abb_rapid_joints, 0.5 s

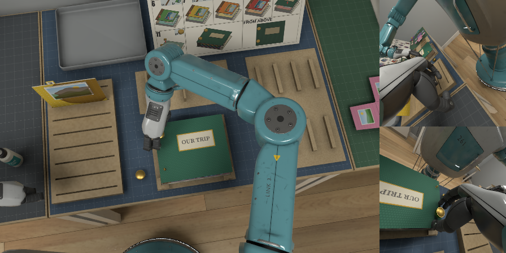R joints 103 25 -101 77 130 -87 -103, 475 -104 57, -1 1 -100, -87 49 1, 42, tips 15 19 124, 24 76 125, 7 75 125. L joints 112 82 -102 135 113 -58 -44, 345 227 94, 0 0 -100, -1 100 0, 23, tips 16 -20 106, 17 -73 107, 6 -44 74. Torso joints 207. Base. Camera 199 -143 979, 29 -4 -95, -14 -99 0
T_ROB_R: MoveAbsJ [103.3,24.8,-100.9,77.1,130.2,-87.2,-103.5], vmax, fine, tool0;
T_ROB_R: g_MoveTo 41.8;
T_ROB_R: Set_thumb [15.3,18.7,123.8];
T_ROB_R: Set_index [24.4,75.5,125.0];
T_ROB_R: Set_middle [6.5,75.4,125.2];
T_ROB_L: MoveAbsJ [111.5,81.9,-102.3,134.9,113.4,-58.1,-44.5], vmax, fine, tool0;
T_ROB_L: g_MoveTo 23.1;
T_ROB_L: Set_thumb [16.2,-20.3,106.4];
T_ROB_L: Set_index [16.5,-73.0,107.3];
T_ROB_L: Set_middle [6.5,-43.8,73.9];
Set_torso [207.1];
Set_base [0.0,0.0,0.0];

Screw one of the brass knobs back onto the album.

T_ROB_R: MoveAbsJ [103.3,24.8,-101.0,77.2,130.1,-87.1,-103.2], vmax, fine, tool0;
T_ROB_R: g_MoveTo 30.8;
T_ROB_R: Set_thumb [15.4,24.2,123.8];
T_ROB_R: Set_index [23.6,69.7,125.0];
T_ROB_R: Set_middle [6.5,67.9,125.2];
T_ROB_L: g_MoveTo 23.2;
T_ROB_L: Set_thumb [16.3,-19.9,106.8];
T_ROB_L: Set_index [16.4,-72.9,107.2];
T_ROB_L: Set_middle [6.5,-43.9,73.4];
